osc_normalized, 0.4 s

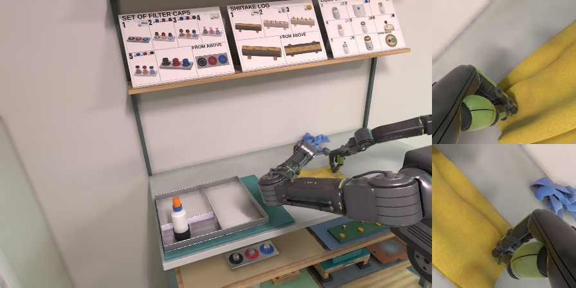R 599 -103 17, 1 0 -100, 98 22 1, 0, tips 15 47 123, 23 50 125, 6 49 124, -10 43 56, -22 42 51. L 603 108 16, 2 0 -100, -100 7 -2, 0, tips 15 -50 124, 25 -48 125, 6 -48 124, -10 -43 56, -22 -42 51. Base. Camera -330 694 699, 88 -23 -41, -28 -95 -9

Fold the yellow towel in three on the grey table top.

[-0.118, -0.001, -0.002, 0.000, 0.000, 0.000, 1.00, 0.000, 0.000, 0.000, 0.000, 0.000, 0.000, 0.000, 0.000, 0.000, 0.000, 0.000, 0.000, 0.000, 0.000, 0.000, -0.137, -0.002, 0.001, 0.000, 0.000, 0.000, 1.00, 0.000, 0.000, 0.000, 0.000, 0.000, 0.000, 0.000, 0.000, 0.000, 0.000, 0.000, 0.000, 0.000, 0.000, 0.000, 0.000, 0.000, 0.000]
